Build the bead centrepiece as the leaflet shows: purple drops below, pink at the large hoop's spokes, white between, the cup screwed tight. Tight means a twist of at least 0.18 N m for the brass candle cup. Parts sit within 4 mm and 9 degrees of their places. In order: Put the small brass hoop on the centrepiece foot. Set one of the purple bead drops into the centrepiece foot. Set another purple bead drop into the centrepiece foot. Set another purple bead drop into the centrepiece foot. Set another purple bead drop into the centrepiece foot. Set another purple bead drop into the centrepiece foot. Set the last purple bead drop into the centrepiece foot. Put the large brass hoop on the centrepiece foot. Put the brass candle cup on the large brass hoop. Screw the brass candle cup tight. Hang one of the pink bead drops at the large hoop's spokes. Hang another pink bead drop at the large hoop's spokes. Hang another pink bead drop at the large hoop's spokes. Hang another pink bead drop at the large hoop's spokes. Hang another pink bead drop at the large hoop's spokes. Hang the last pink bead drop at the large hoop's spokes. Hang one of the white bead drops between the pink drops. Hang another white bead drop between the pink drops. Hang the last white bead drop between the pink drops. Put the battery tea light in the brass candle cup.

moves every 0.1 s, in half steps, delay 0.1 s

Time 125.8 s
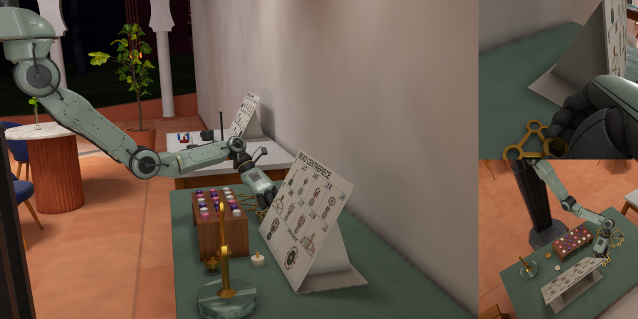C514 R524642634531594511534500406022t520535648i530573648m508580650r487551568e415589615

R500500500t501522493i500497499m499483493
hold
Rt500516495i500496500m500486495
Rt500514496i500498500m500488496
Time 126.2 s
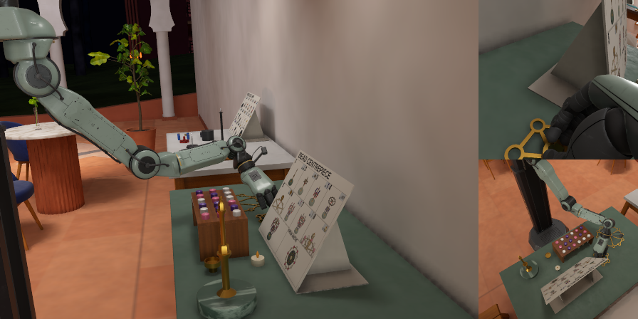C514 R524642634531594511534500406012t521542647i530568647m507578650r487552568e415589615

Rt500513496
Rt499509498i500501501m500489497
Rt499505499i500503502m500491498
Rt498502500i501504502m500493498
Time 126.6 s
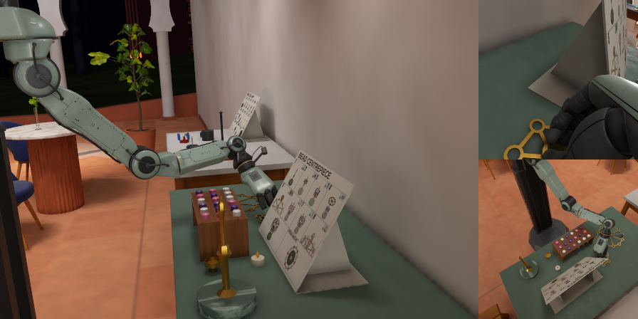C514 R524642634531594511534500406012t522541647i530568648m508577651r487552568e415589615

Rt498501499i501504501m500495498
Rt499500500r500500501
Rt499499500i500503500m500498499r500499503
Rt500499500r500498504
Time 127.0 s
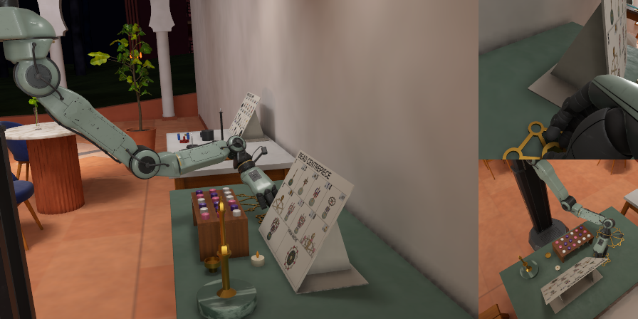C514 R524641634531594511534500406015t520539648i531572649m508575650r487551568e415589615

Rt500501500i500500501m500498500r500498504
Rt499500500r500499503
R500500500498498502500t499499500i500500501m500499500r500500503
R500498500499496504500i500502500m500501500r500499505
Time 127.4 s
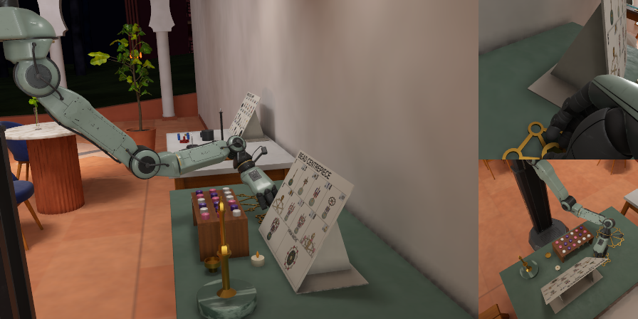C514 R524641634531594511534499406016t520538648i531573650m508574650r487549573e415589615

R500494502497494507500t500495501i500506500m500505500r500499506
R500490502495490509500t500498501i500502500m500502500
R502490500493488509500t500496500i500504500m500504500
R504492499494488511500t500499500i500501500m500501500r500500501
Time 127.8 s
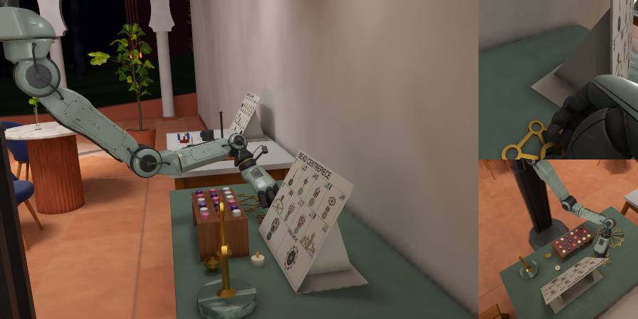C514 R523640634525596510540499408023t519535649i531577650m508578650r487548579e416588615

R502496500492486513500t500496500i500504500m500504500
R500500500492486513500t500499500i500501500m500501500
R500502502492486511500t500496500i500504500m500504500
R501500504492486511500t500499500i500501500m500501500
